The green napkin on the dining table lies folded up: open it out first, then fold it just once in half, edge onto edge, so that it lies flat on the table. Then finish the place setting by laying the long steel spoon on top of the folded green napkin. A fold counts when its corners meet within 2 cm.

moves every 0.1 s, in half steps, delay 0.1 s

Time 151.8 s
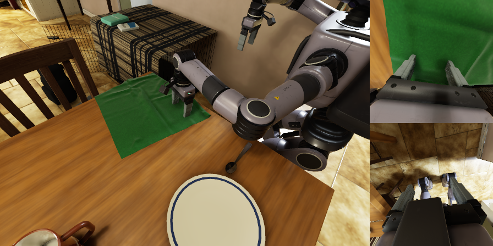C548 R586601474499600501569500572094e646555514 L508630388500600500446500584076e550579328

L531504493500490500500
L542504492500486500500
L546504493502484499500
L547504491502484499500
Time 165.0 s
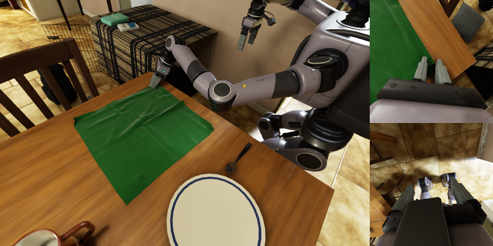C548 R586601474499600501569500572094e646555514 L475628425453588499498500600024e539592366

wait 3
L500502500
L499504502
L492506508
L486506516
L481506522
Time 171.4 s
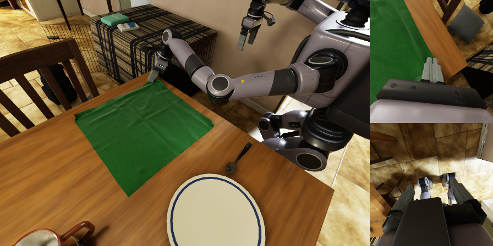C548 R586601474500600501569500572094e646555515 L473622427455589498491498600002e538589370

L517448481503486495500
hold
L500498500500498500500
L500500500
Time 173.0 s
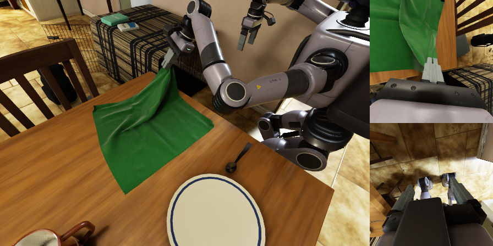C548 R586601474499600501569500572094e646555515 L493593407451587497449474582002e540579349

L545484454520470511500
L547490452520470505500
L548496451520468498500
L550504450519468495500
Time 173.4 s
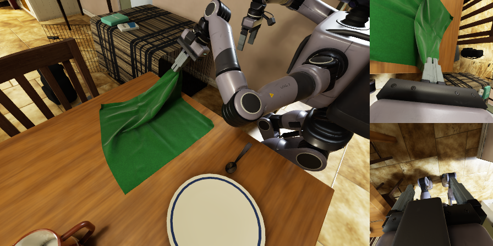C548 R586601474500600501569500572094e646555515 L502590397446584498435460564002e545578337

L552510450519468493500
L550518450518468491500
L550524455517470487500
L545532460515472481500
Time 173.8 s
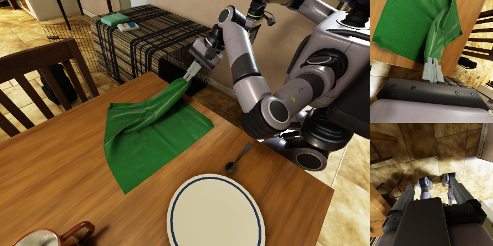C548 R586601474500600501569500572094e646555515 L513593386451587497420456541002e554572324

L544538463512472476500
L541544468511474474500
L537548471511474474500
L536554471509476473500
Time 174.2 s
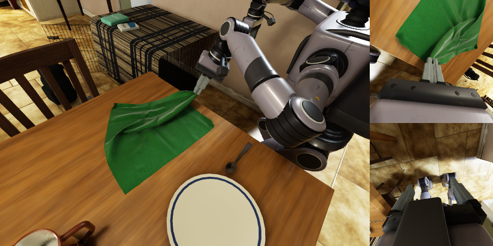C548 R586601474499600501569500572094e646555515 L522601379466594497408468520002e564565314

L532558474506480469500
L528562475505480467500
L525564478505482467500
L520552482505486474500
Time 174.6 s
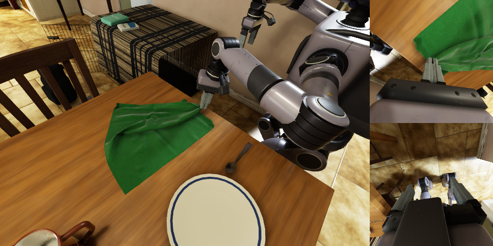C548 R586601474499600501569500572094e646555515 L528614373489599498401489504002e569561311

L515538487503490482500
L509520493502494491500
hold
hold
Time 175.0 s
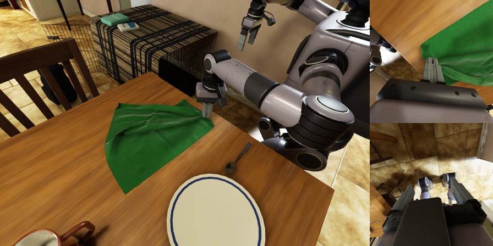C548 R586601474499600501569500572094e646555515 L531621371500600500400500497002e570560310

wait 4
L507508494
L516516489
L520526484
L519530486
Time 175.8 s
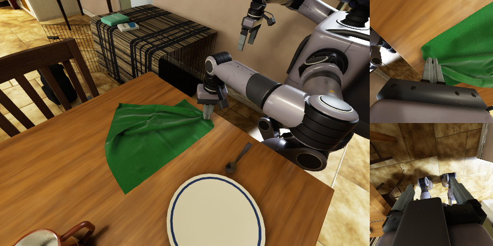C548 R586601474499600501569500572094e646555515 L533622370500600500400500497002e572559309

L513528488
L507520494
L501510498
hold
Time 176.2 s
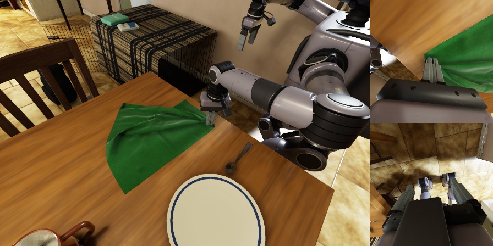C548 R586601474499600501569500572094e646555515 L536627368500600500400500497002e574557308

hold
hold
hold
L500500500500500500522
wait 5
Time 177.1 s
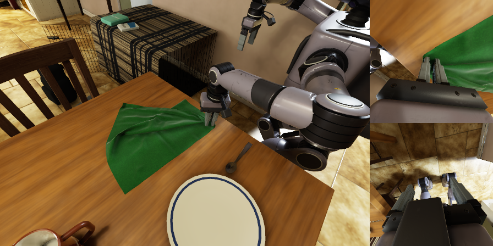C548 R586601474499600501569500572094e646555515 L536628368500600500400500497025e574557308

L500496500
L500482500
L498464501
L486452502498504501500
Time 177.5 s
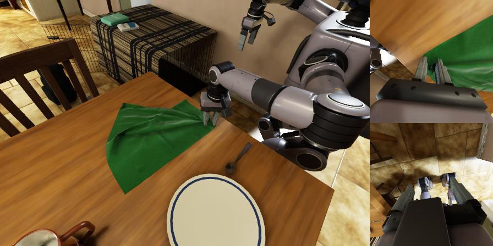C548 R586601474499600501569500572094e646555515 L536626368500600500400500497024e575556308

L468450505494510502500
L447462511487520504500
L431476513483528505500
L423486514481530505500
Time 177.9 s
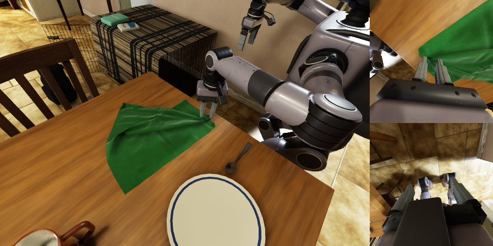C548 R586601474499600501569500572094e646555515 L529617369498600495400498505024e570559311

L420488512481530505500
L418486513481530505500
L418486513481530505500
L418486513479530508500
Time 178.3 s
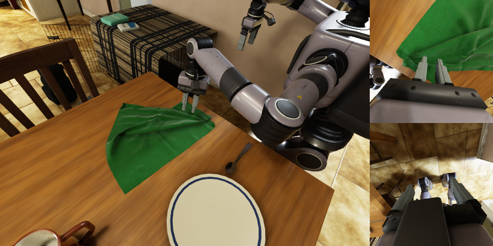C548 R586601474499600501569500572094e646555515 L513614371493598483404498527024e556572321

L419486515479530508503e457532562
L419488515479530508500e463518560
L419490515480530510500e470516556
L425500515482532511500
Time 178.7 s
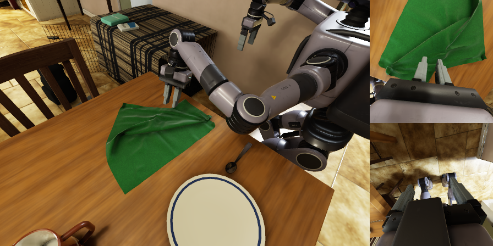C548 R586601474499600501569500572094e646555515 L496611375484595472412499548024e547579334

L432506517485532515503
L435510518486530518500
L435514520486530518500
L435516520486532518500
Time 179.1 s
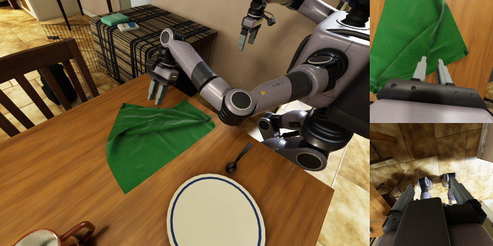C548 R586601474499600501569500572094e646555515 L481612378470589467425498566027e543582343

L437514520486532518500
L438514522486532518500
L436514522486530518500
L437514520488530518500
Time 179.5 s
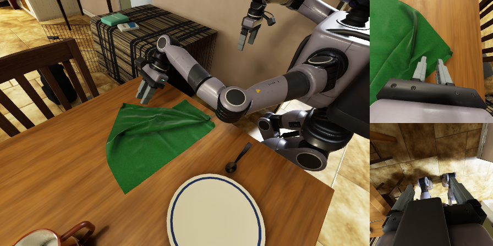C548 R586601474499600501569500572094e646555515 L468615383452582467441498581027e541584347

L439512519488530518500
L451510516490526515500
L462508513493520510500
L479504506
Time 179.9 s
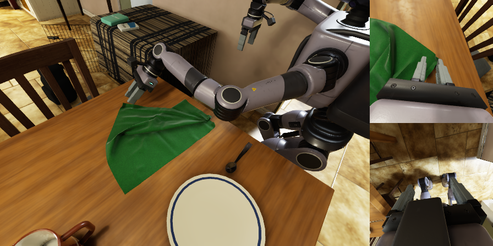C548 R586601474499600501569500572094e646555515 L456618387438573472459500591027e541586350

L492500502499504504500
hold
hold
L494506500501492498500
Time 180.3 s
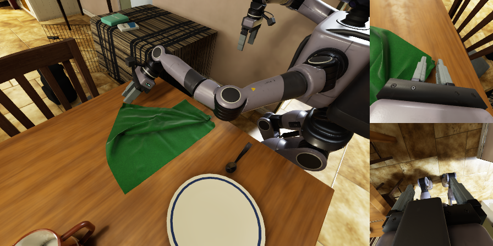C548 R586601474499600501569500572094e646555515 L454618388434571474463500593027e541586350

L485512500503482495500
L480520502505474495500
L479522500503472495500
L482526497501482496500
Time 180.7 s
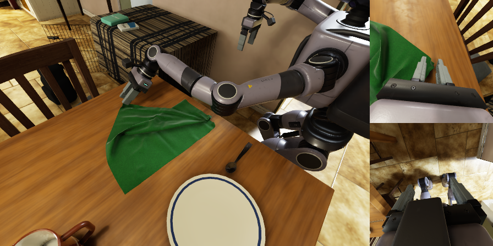C548 R586601474499600501569500572094e646555515 L451621388440573468453499588027e539587358

L489526497
L493522496
L495516497
hold
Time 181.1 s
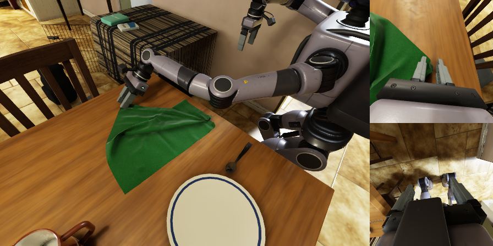C548 R586601474499600501569500572094e646555515 L448626387444574464446500584027e538587365

hold
hold
L500502500500500500473
hold
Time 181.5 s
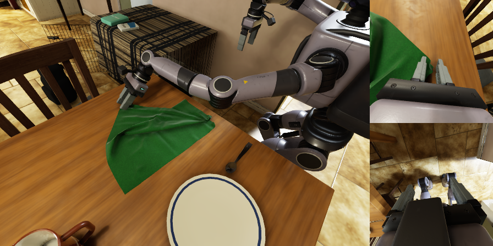C548 R586601474499600501569500572094e646555515 L448627387444574464446500584027e538588365

hold
hold
hold
hold
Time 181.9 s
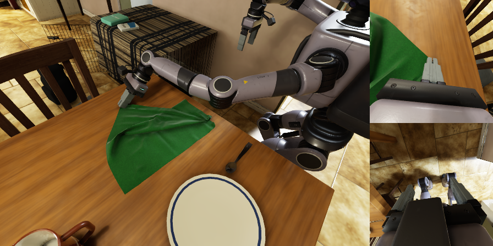C548 R586601474499600501569500572094e646555515 L448627387444574464446500584002e538588365

hold
hold
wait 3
L504462484502502499500
L507424467501504498500
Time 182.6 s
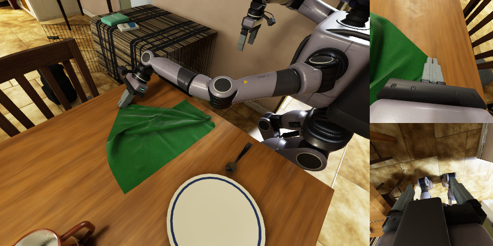C548 R586601474499600501569500572094e646555515 L448627387444574464446500584002e538588365

L510404456501506498500
L510414462501506498500
L506446476
L502480491
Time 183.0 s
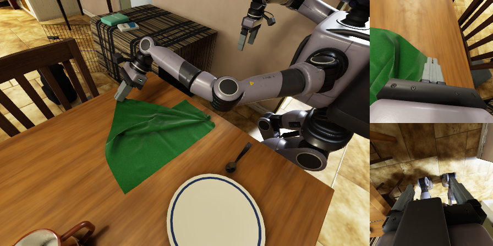C548 R586601474499600501569500572094e646555515 L450610380443575467449500586002e539582355

hold
hold
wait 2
L501498498
L504484484499502498500
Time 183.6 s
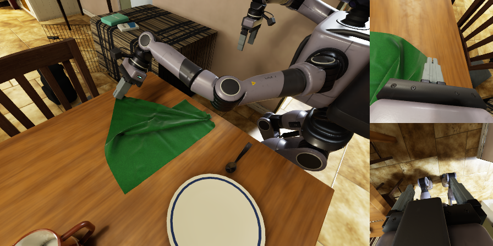C548 R586601474499600501569500572094e646555515 L450608378443576467450500586002e539581355

L507466467499504498500
L513448449501506498500
L516438437501508496500
L517440429501510496500
